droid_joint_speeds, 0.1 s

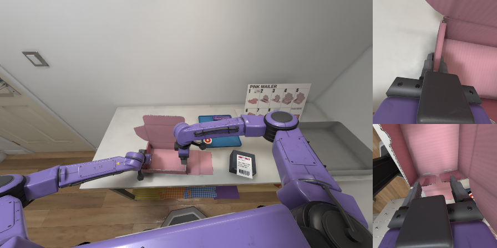R joints 83 30 77 108 -74 -91 28, 419 -49 101, 1 0 -100, 98 -19 1, 74. L joints 72 51 69 115 -133 -65 94, 484 167 24, 51 -7 -86, -21 -98 -5, 15. Torso joints 815. Base. Head -9 50. Camera 124 -12 726, 63 -10 -77, -16 -99 0

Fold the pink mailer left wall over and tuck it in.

[-0.15, 0.45, -0.05, 0.25, -0.28, 0.11, 0.46, 0.21, 0.01, 0.04, 0.00, -0.01, 0.04, 0.07, -0.03, 0.91, 0.012, 0.000, 0.000, 0.00, 0.00, 0.00]
